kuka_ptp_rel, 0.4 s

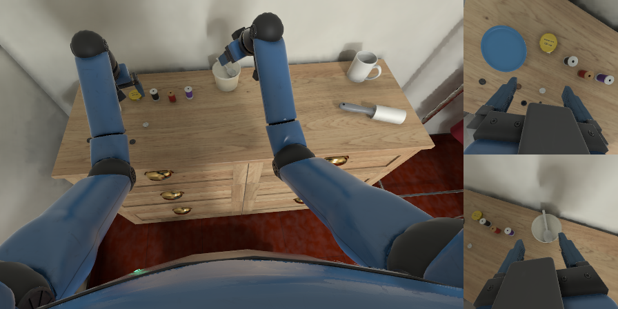R joints -9 39 87 12 -86 -18, 742 -68 192, 60 30 -75, 49 -87 4, 71. L joints 7 39 82 0 -108 7, 673 293 115, 23 3 -97, 25 -97 3, 94. Torso joints 592. Camera 95 -6 700, 49 -4 -87, -9 -100 0

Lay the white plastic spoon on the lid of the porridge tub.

R: PTP_REL {A1 -0.11, A2 -0.43, A3 1.06, A4 -0.21, A5 -0.35, A6 0.19}
R: GRIP(94.0)
L: PTP_REL {A1 -0.01, A2 -0.06, A3 0.20, A4 -0.01, A5 -0.10, A6 0.01}
